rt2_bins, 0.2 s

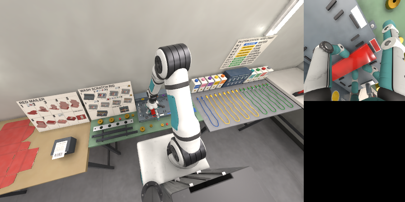R 477 45 54, 2 0 -100, 2 100 0, 45, tips 0 -33 134, 100 -32 140, 16 24 132, -16 25 132, -106 -36 134. Base. Head -14 54. Camera 13 169 872, 56 -14 -81, -25 -97 0

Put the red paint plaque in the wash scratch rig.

0 129 128 127 128 129 125 206 128 128 128 128 128 128 128 128 128 128 128 128 128 128 128 128 128 128 128 128
